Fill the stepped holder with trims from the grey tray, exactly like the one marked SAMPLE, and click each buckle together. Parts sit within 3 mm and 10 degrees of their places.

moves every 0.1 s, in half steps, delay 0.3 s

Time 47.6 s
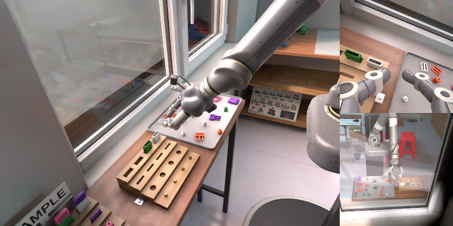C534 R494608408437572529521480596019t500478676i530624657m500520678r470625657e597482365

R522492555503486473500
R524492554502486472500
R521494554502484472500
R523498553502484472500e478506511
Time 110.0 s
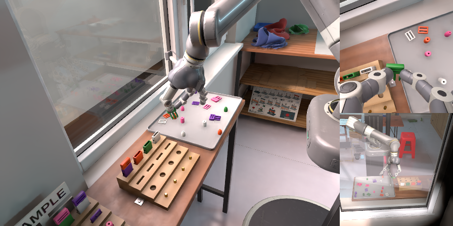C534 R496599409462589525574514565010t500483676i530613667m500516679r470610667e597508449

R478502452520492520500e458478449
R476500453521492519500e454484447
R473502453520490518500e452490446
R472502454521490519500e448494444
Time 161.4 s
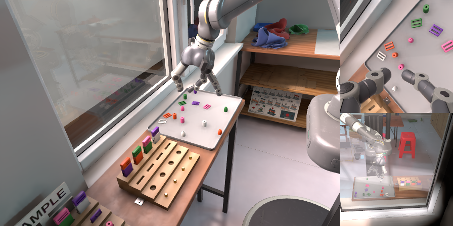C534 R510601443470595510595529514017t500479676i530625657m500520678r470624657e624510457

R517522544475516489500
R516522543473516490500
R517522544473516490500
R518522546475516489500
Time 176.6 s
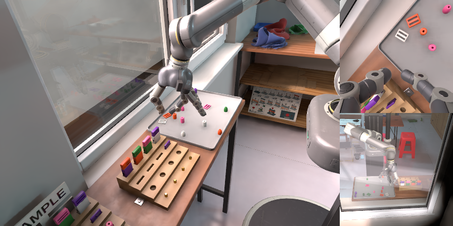C534 R490610422475597505596524514015t500479676i530624657m500518678r470625657e595523461

R490512534475518489500
R488510535476518490500
R489510533476518490500
R489512533476518490500
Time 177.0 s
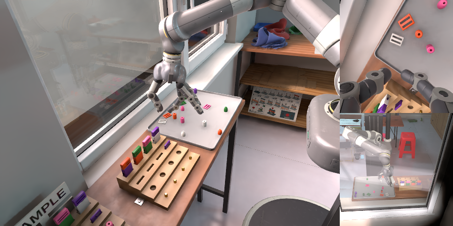C534 R488612429482598488598518496015t500479676i530624657m500518678r470625657e594531465

R486514532476516490500e488546514
R488516531476516490500e488548514
R492528523483512493500e492554516
R496540515489508495500e494558516
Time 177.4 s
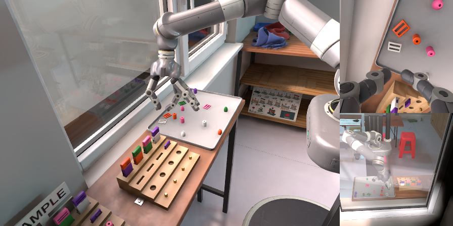C534 R485614437486595472598508480015t500479676i530624657m500518678r470625657e592540468

R500540507e498544511
R500530503e500524507
R500516500
hold
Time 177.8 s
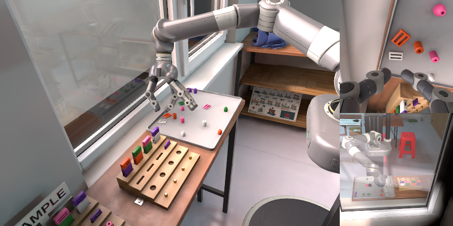C534 R484621441489591461596500472015t500479676i530624657m500518678r470625657e591551471

hold
hold
R503504498
R504508495
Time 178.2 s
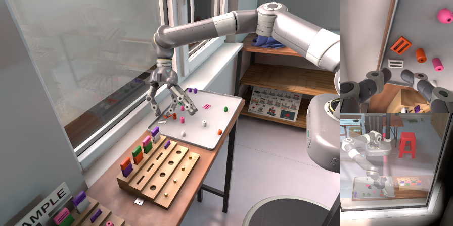C534 R484625441488592461596500472015t500479676i530624657m500518678r470625657e591552472

R502512496
R500514497499500498500
R500514497
R502512499
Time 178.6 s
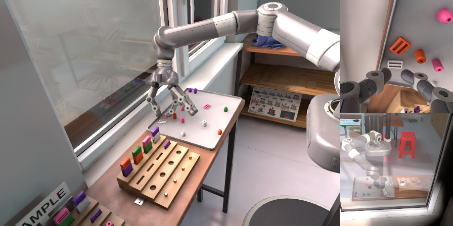C534 R484626440488592462596500471015t500479676i530624657m500518678r470625657e591553472

R502510499
R500508500
R500506500
R500504500
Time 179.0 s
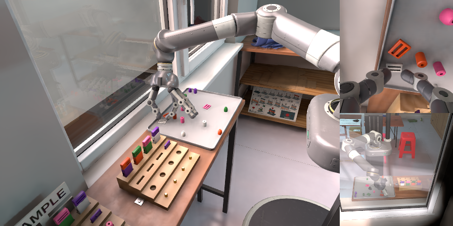C534 R485629440489591461596499472015t500479676i530624657m500518678r470625657e590554472

hold
hold
Rt500504500m500495500
Rt500505500
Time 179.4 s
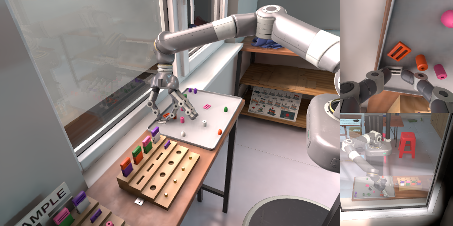C534 R485630440489591461596499471015t500479676i530624657m500518678r470625657e590555472

Rm500494500
Rt500505500m500494500
Rt500501500m500497499
Rt500502499i500496504m500496498r500496504
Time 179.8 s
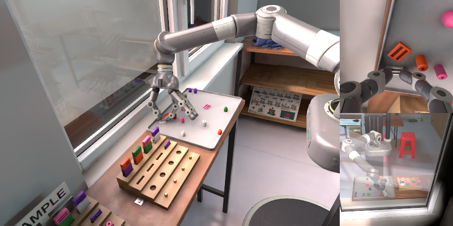C534 R485630440489591461596499471008t500483676i530624657m500514679r470625657e590555472

Ri500495504r500493505
Ri500493505r500494505
Ri500494505r500496503
R500498500i500496503r500497503
R500488500
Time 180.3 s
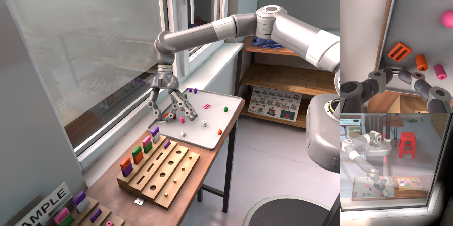C534 R485630440489591461596499471008t500482676i530619661m500514679r470619662e590555472

R502472499
R503456498501500502500i500499501r500500499
R504446492505496504500r500502498
R509452479512490506500r500501499e513464493
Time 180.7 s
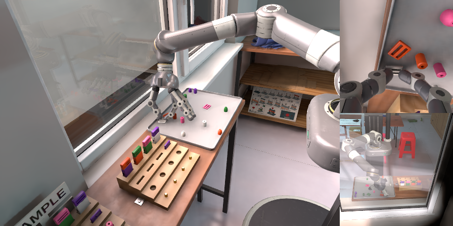C534 R485627440489591461596499471008t500482676i530615664m500514679r470616664e591553472

R514464465520486508500r500498501e514460492
R515474462523486508500
R515478462523484508500
R516482464524484510500
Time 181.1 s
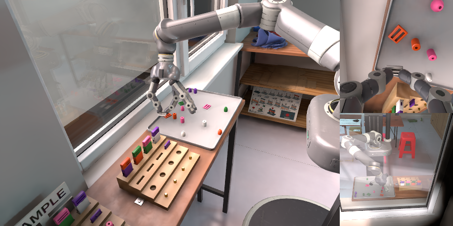C534 R487616435486595471598508479008t500482676i530615665m500514678r470616664e594544470

R517482466524484510500
R518482463524484510500
R516482461524484510500e506464484
R518482463523484508500
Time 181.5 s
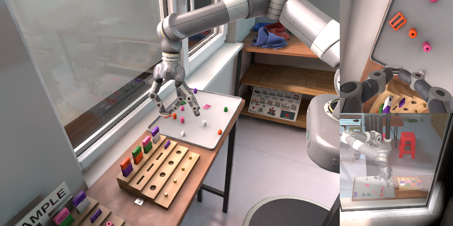C534 R490613428483597485598516492008t500482676i530615665m500514678r470614665e596534467

R516482464521484509500
R516484464523484511500
R518484463524484510500
R518484463523484508500
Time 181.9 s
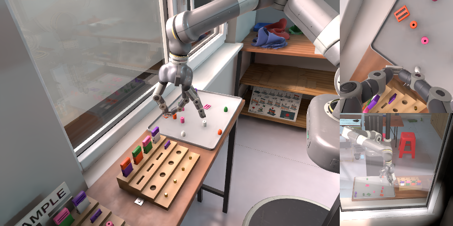C534 R494609420476597501597524508008t500482676i530615665m500513678r470614665e597526463

R516484461523486508500
R514484461524484510500e492464469
R511486460524484510500e491468470
R506494464524484510500e483470466
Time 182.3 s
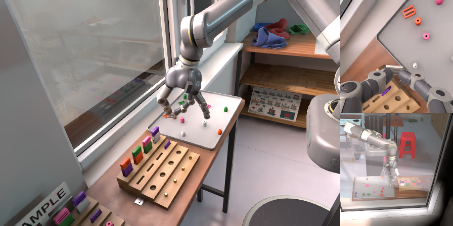C534 R497605412468594515593528524008t500483676i530615665m500513678r470614665e597516457

R498502467524484510500
R492510469521484509500
R491514470521484509500
R490512473524486510500
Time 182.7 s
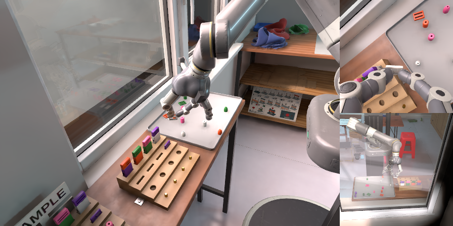C534 R498603404459587528587528541007t500483676i530615665m500513678r470614665e593509449

R491512470524484510500e456488460
R491512470524484510500e456494463
R492514471524484510500e455496458
R491512470523484511500e456498455
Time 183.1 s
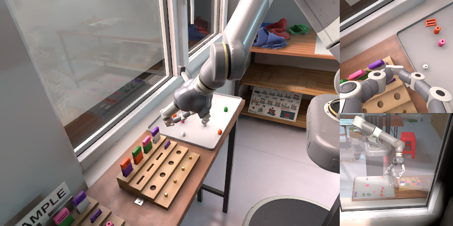C534 R495606397449577537579525556007t500483676i530615665m500513678r470614665e585506441

R492512469523484511500e453500455
R491512470524484510500e452506453
R491514470524484510500e452510453
R491514470523484511500e450514455
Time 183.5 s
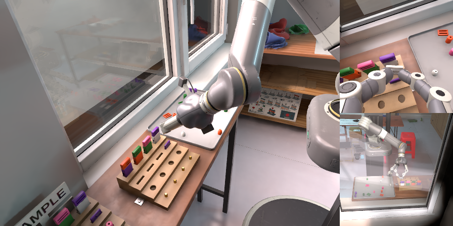C534 R493609390437564544568518571007t500483676i530615665m500513678r470614665e574505431

R490514473523484511500e451518456
R490514473524486510500e453522455
R492516471524486510500e453524455
R495524476517488507500e453530462
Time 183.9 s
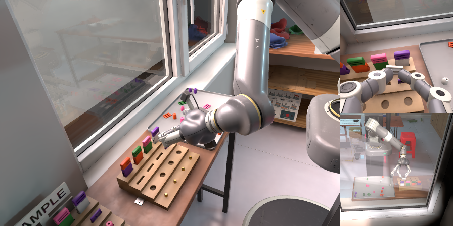C534 R490612385428552546558510581007t500483676i530615665m500513678r470614665e563508422

R498534484512492506500e456534473
R499534491507496503500
R500528497503498500500
R500514500
